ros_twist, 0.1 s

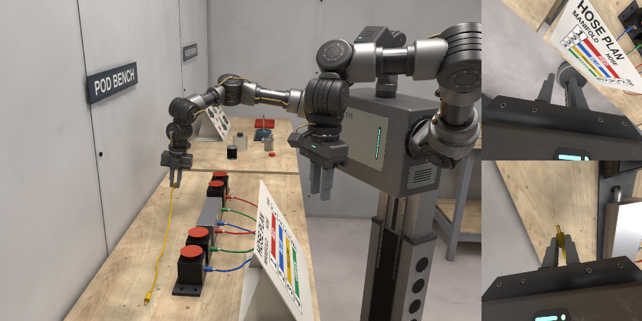R 627 -424 145, 11 -6 -99, -87 47 -13, 13. L 507 295 375, 0 0 -100, -2 -100 0, 28. Base. Camera 1024 963 733, -41 -85 -33, -90 43 0

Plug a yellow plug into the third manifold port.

right_twist: {linear: {x: 0.012, y: -0.001, z: 0.122}, angular: {x: -0.07, y: -0.16, z: -0.03}}
right_gripper: {position: 0.000}
left_twist: {linear: {x: 0.000, y: 0.000, z: 0.000}, angular: {x: 0.00, y: 0.00, z: 0.00}}
left_gripper: {position: 0.028}
cmd_vel: {linear: {x: 0.000, y: 0.000}, angular: {z: 0.00}}
